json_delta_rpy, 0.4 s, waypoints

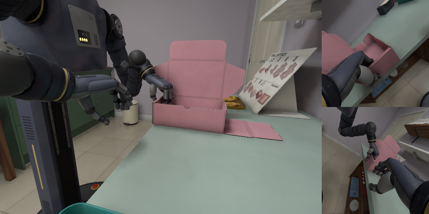R 289 -162 886, 19 49 -85, 27 81 52, 37, tips 15 21 125, 21 73 126, 4 73 125, -13 73 122, -27 75 109. L 364 73 839, 12 -4 -99, -95 28 -13, 2, tips 18 -31 124, 21 -50 125, 4 -47 126, -11 -47 120, -27 -48 109. Base. Camera 496 -507 1011, -22 94 -27, 97 24 1

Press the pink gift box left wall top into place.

{"right": {"position": {"x": -35.0, "y": -21.6, "z": -37.4}, "rotation": {"roll": 12.5, "pitch": -3.3, "yaw": -12.0}, "grip": 0.39, "thumb": {"thumb_x": -0.1, "thumb_y": 0.1, "thumb_z": 0.0}, "index": {"index_x": 0.0, "index_y": 0.4, "index_z": 0.0}, "middle": {"middle_x": 0.0, "middle_y": 0.1, "middle_z": 0.7}, "ring": {"ring_x": 0.0, "ring_y": -0.1, "ring_z": 0.0}, "little": {"little_x": 0.0, "little_y": 0.6, "little_z": 0.0}}, "left": {"position": {"x": 17.4, "y": 28.6, "z": 0.2}, "rotation": {"roll": 0.4, "pitch": 1.0, "yaw": -18.2}, "grip": 0.00, "thumb": {"thumb_x": -0.5, "thumb_y": -32.1, "thumb_z": -14.0}, "index": {"index_x": -2.0, "index_y": 22.0, "index_z": -12.0}, "middle": {"middle_x": 2.1, "middle_y": 14.2, "middle_z": -9.2}, "ring": {"ring_x": 0.0, "ring_y": 0.2, "ring_z": -0.1}, "little": {"little_x": 0.5, "little_y": -0.2, "little_z": -0.5}}, "base": {"forward": 0.2, "left": 0.0, "turn_left": 0.0}}
